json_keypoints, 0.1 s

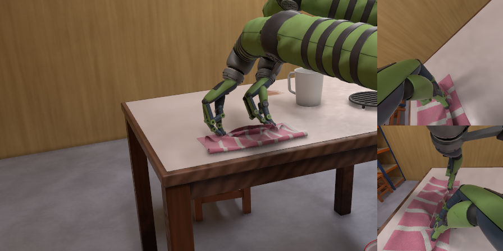R 548 -291 23, -45 40 -80, 70 72 -4, 0, tips 15 25 147, 19 40 144, 6 39 71. L 653 -181 24, -16 13 -98, -70 -71 2, 0, tips 19 -35 146, 16 -48 143, 6 -37 66. Camera 176 857 452, 46 -82 -33, -88 -47 -7
{"right": {"points": [601.8, -339.3, 118.5, 540.7, -298.4, 23.2, 554.6, -284.1, 22.5], "thumb": [14.6, 24.8, 146.9], "index": [18.6, 40.1, 143.9], "middle": [6.0, 39.4, 71.0]}, "left": {"points": [672.4, -195.8, 141.7, 646.3, -187.9, 24.4, 660.3, -173.6, 24.0], "thumb": [19.4, -34.9, 145.9], "index": [15.7, -47.7, 142.9], "middle": [6.5, -36.7, 66.0]}}

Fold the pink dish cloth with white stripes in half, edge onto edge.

{"right": {"points": [607.0, -345.7, 110.8, 539.5, -297.2, 23.6, 553.5, -283.0, 23.0], "thumb": [15.1, 37.7, 146.7], "index": [18.1, 26.2, 135.9], "middle": [6.9, 38.9, 69.8]}, "left": {"points": [671.8, -195.8, 140.3, 643.9, -186.2, 23.6, 657.8, -171.9, 23.2], "thumb": [15.9, -49.8, 144.0], "index": [17.5, -34.6, 136.8], "middle": [6.6, -36.4, 65.5]}}
